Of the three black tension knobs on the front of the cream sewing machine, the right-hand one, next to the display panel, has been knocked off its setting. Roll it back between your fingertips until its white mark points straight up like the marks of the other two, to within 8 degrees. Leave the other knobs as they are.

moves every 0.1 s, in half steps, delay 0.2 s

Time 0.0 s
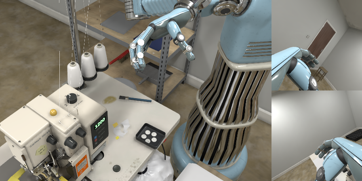C545 R523610387528546415405497468108t516523626i525655627m507655627r489656622l472656603e508630488 L673622371415524452454511588108t516477626i525345627m507345627r489344622l472344603e705684459

hold
Ri499500500m500498500
Ri497500500m499478502r500488503l500497502
Ri494500500m498444491r499453501l502470515
Ri493500500m500427472r500421478l507429508
Ri494500500m502439455r501424450l509412473
Rr501455452l505439449
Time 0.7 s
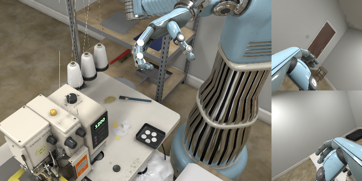C545 R523610387528546415405497468089t516523626i519655627m505601619r488608622l475623618e508630488 L673622371415524452454511588108t516477626i525345627m507345627r489344622l472344603e705684459

Rr502486472l502476457
Rt500500499m500498494r501498495l500497477
Rt500499499r501499497l501499492
R497502501498500499500t500506501i500491500l501500495
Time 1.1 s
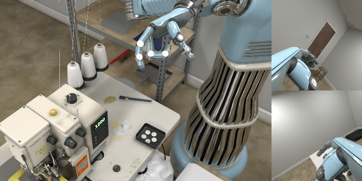C545 R523610387528546415405497468073t516523627i516655627m507569583r490563575l479561568e508630488 L673622371415524453454511588108t516477626i525345627m507345627r489344622l472344603e705684459

R486510501491498495500t500510500i500488500
R473522499484496492500i500488500r500500498
R464532495476494485500t500511500i500488500
R462536491469494481500t500509500i500488500
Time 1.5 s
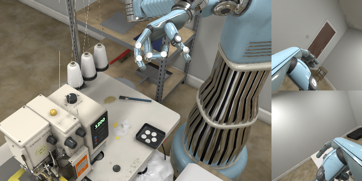C545 R520612387530539413406498466057t516534627i516644627m507569582r491563572l479561563e509637492 L673622371415524453454511588108t516477626i525345627m507345627r489344622l472344603e705684459

R463534485466496482500i500488500
R466534482466498482500i500488500e539586516
R468534479466500482500t500505499i500488500e544584503
R470534475465502481500t500509500i500488500e552586487
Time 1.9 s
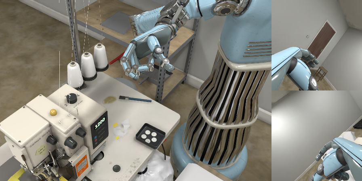C545 R513618383537513408407503463041t516542628i516629627m507569582r491563572l479561563e516657497 L673622371415524453454511588108t516477626i525345627m507345627r489344622l472344603e705684459

R472536472465504481500t499512500i500488500e559588475
R475536471466504482500t500512500i500495500e567586463
R475538471466506482500t500512499i500496500e578584451
R478538470467510480500t500512499e587578442
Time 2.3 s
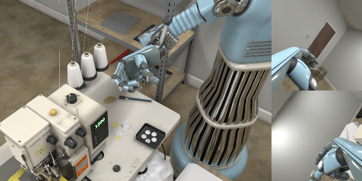C545 R506624377535485408407506463024t516552628i516615627m507570582r491563572l479561563e529675492 L673622371415524453454511588108t516477626i525345627m507345627r489344622l472344603e705684459

R482542470468512479500t500501500i501496500m500499499
R485542469470512480500t499501500i500499500m500499500
R486542470470514480500t499503500i500497500m500499499
R489540474470516480500t499510499i501492499m500499496r500500497l501500497
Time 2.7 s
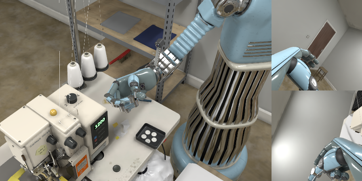C545 R501632371525458412406512468016t517558628i517612627m507570582r491563572l479561563e549690479 L673622371415524452454511588108t516477626i525345627m507345627r489344622l472344603e705684459

R493540476473518479500t499501500i500501500m500499500r500500499l501500500
R493540478474518477500t499502499
R494538481475520475500t499501500r500500501
R494536486476522476500
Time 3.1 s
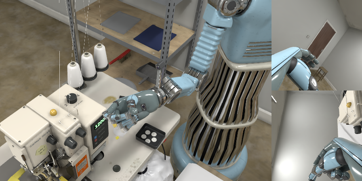C545 R498640366507438422405520476012t517562627i517611627m506569581r491563571l479561562e575695460 L673622371415524452454511588108t516477626i525345627m507345627r489344622l472344603e704684459

R496536486479522475500t499502500
R497536489479524475500
R497534494480526474500
R498532495481524472500
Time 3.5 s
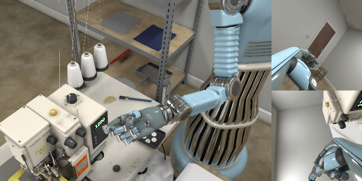C545 R496647363484427434407533487011t517564627i516613627m506569582r491563572l479561563e599683439 L673622371415524452454511588108t516477626i525345627m507345627r489344622l472344603e704684459

R496530498483524473500
R493530501483526473500e531380421
R494528503484526471500e514376428
R495528504486526472500e498384440
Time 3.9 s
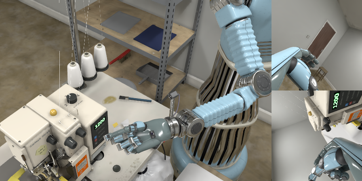C545 R495654363459424449413549497011t517564627i516613627m506569582r491563572l479561563e610660422 L673622371415524452454511588108t516477626i525345627m507345627r489344622l472344603e704684459

R494526506486526470500e484398453
R493526505486526470500e474412464
R492526507486526470500e467420469
R493526510488524471500e461426475
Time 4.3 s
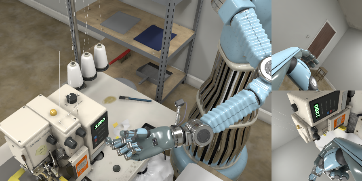C545 R493660364436431466425566507011t517564627i516613627m506569582r491563572l479561563e608639412 L673622371415524452454511588108t516477626i525345627m507345627r489344622l472344603e704684459

R493522510488524471500e458430482
R493520510489524469500e457446486
R493522510489522469500e460462490
R491522509489522469500e458470494
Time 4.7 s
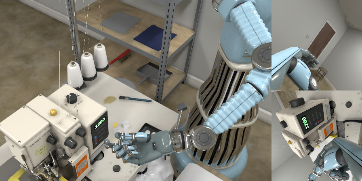C545 R491666367418445485443581513011t517564627i516613627m506569582r491563572l479561563e600625407 L673622371415524453454511588108t516477626i525345627m507345627r489344622l472344603e705684459

R490520510489522469500e455474494
R489520512491522470500e454476498
R486520513491520470500e451480499
R484518514489520469500e450486500
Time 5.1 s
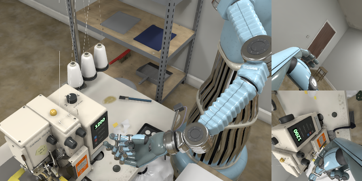C545 R489672370406465503466593514011t517564627i516613627m506569582r491563572l479561563e590620406 L673622371415524453454511588108t516477626i525345627m507345627r489344622l472344603e705684459

R481516515489520469500e446492503
R480514516490520472500e441492505
R480512516491518475500e446494508
R481510515493514478500e452500509
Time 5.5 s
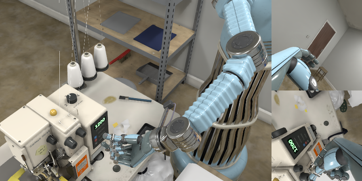C545 R485677374403488520489599510011t517564627i516613627m506569582r491563572l479561563e578617407 L673622371415524453454511588108t516477626i525345627m507345627r489344622l472344603e705684459

R483506511493510483500e462502507
R486502509495508488500
R494500506
hold
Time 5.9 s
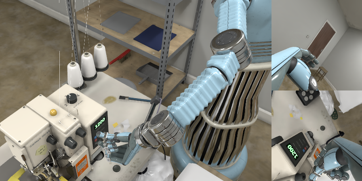C545 R481679377404502529504600506011t517564627i516613627m506569582r491563572l479561563e570617408 L673622371415524453454511588108t516477626i525345627m507345627r489344622l472344603e705684458

hold
R500500500
hold
hold
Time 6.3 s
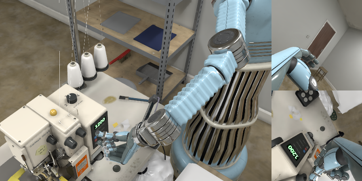C545 R481680377404502529504600506011t517564627i516613627m506569582r491563572l479561563e569617408 L673622371415524452454511588108t516477626i525345627m507345627r489344622l472344603e705684458

R481500506
R462500512e473518508
R454502514e469526511
R458502511e468524513
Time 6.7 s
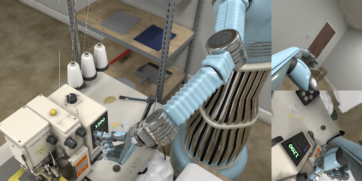C545 R477680378404502529504600506011t517564627i516613627m506569582r491563572l479561563e566619409 L673622371415524452454511588108t516477626i525345627m507345627r489344622l472344603e705684458

R468500510 L502500501
R475500509
R484500505
R489500503
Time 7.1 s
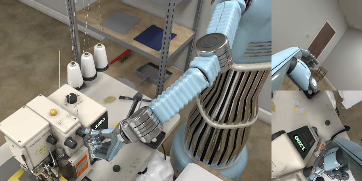C545 R469680380404502529504600506011t517564627i516613627m506569582r491563572l479561563e560623411 L673622371415524453454511588108t516477626i525345627m507345627r489344622l472344603e705684459

hold
R499500502500502500500
hold
hold
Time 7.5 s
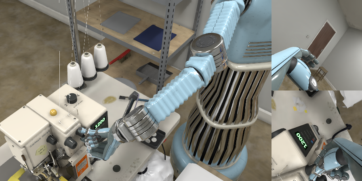C545 R468680381405502530504600506011t517564627i516613627m506569582r491563572l479561563e558624412 L673622371415524453454511588108t516477626i525345627m507345627r489344622l472344603e705684459

Rt499503499i500495500
hold
Rt499503499i500495500
Rt499505501i500495500
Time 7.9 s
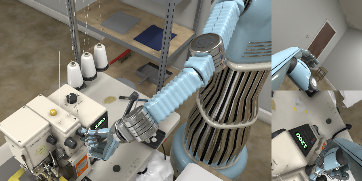C545 R468680381405502530504600506008t517565627i516610627m506569582r491563572l479561563e557624412 L673622371415524452454511588108t516477626i525345627m507345627r489344622l472344603e705684459

Rt499505500i500495500
Rt499505499i500495500
Rt499505499i500495500
Ri499500500
Ri500499500
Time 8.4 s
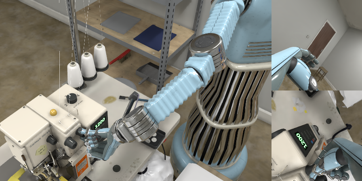C545 R468680381405502530504600506002t517569627i516606627m507569581r491563572l479561563e557624412 L673622371415524452454511588108t516477626i525345627m507345627r489344622l472344603e705684459

Rt500501500i501495499m500500499r500500499l501500499
Rt499504499i501491498m501499496r500500496l501500496
Rt499503499
Rt499502500i501496499r500500496l501500496
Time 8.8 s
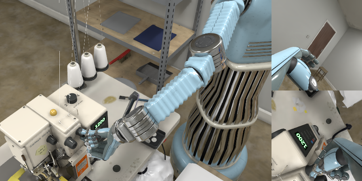C545 R468680381405502530504600506000t517572627i517605627m507568582r491563571l480561561e557624412 L673622371415524452454511588108t516477626i525345627m507345627r489344622l472344603e705684459

Rm500499496r499500496l501500497
Rr499500496l501500497
Rm501499496r499500496l500500497
Rt498502500m501499496r500500496l500500497
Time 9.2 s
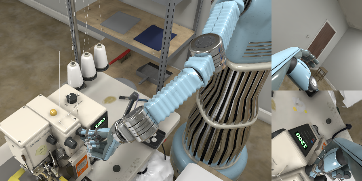C545 R468680381405502530504600506000t518572628i517605627m506567581r491562566l480561557e557624412 L673622371415524452454511588108t516477626i525345627m507345627r489344622l472344603e705684459

hold
Rm501499496r500501497l500501497
hold
hold
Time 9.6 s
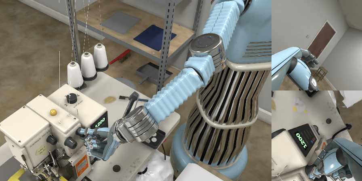C545 R468680381405502530504600506000t518571629i517605627m506566580r491562561l479562553e557624412 L673622371415524452454511588108t516477626i525345627m507345627r489344622l472344603e705684459

Ri500496500m501499496r499502498
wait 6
R501498503
hold
hold
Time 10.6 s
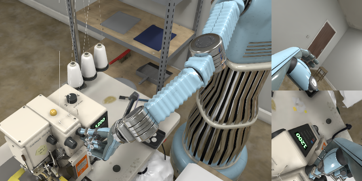C545 R468680381405502530504600506000t518571629i517605628m506567580r490564559l478562552e558624412 L673622371415524452454511588108t516477626i525345627m507345627r489344622l472344603e705684459

Rt500509498i501490498m500500501r500500501l500500501
Rt500499500i500500499m500501503r500500502l500500502
Rt500495500i500505500m500501504r500500503l501500503
Rm500501504r500500503
R499498502t500496500i499503500m500501504r500500503l501500502
Rt501498500i499501500m500501503r500500503l500500502
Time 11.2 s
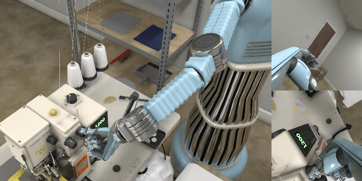C545 R468680381405502530504600506002t518569629i516608627m506567583r490563562l478562554e558624412 L673622371415524453454511588108t516477626i525345627m507345627r489344622l472344603e705684459

Rm500501503
Rt501503499i500497500r500500502l501500502
Rt500509498i501491499m500501502
Rt499514498i502485498m500501502
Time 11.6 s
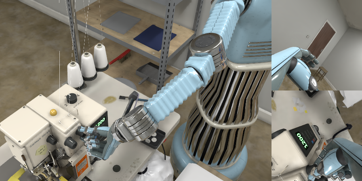C545 R468680381405502530504600506008t519565629i516611628m506568586r491563565l478562557e558624412 L673622371415524453454511588108t516477626i525345627m507345627r489344622l472344603e705684458

R502500501t497513498i503484498r500500501
Rl500500501
Rt496509498m500502502r500500501
Ri502487497
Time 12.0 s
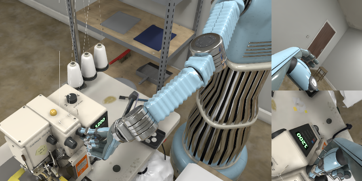C545 R468680381405502530504600506000t518572628i517605627m506568587r491563566l479562558e558624412 L673622371415524453454511588108t516477626i525345627m507345627r489344622l472344603e705684459

Rt496510497i503487497m500502502
hold
Rt496510496i504487497r500500501
Rt496511496i503487497
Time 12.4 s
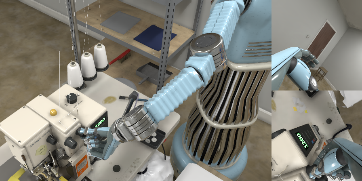C545 R468680381405502530504600506000t517572628i519605627m506569587r491563567l478562559e558624412 L673622371415524453454511588108t516477626i525345627m507345627r489344622l472344603e705684459

Rm500501502
Rt494501499i502499500
Rt494498500i503501501
Rt493496500i503504500
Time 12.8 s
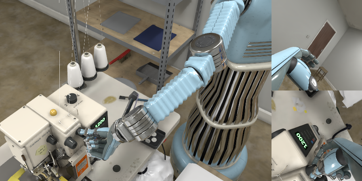C545 R468680381405503530504600506000t515572628i523604627m506569587r491563567l478562559e558624412 L673622371415524452454511588108t516477626i525345627m507345627r489344622l472344603e705684459

Rt494496500i501503500
R499498502t498495501i497503500
Rt502496500i492502500
Rt505497500i490502500
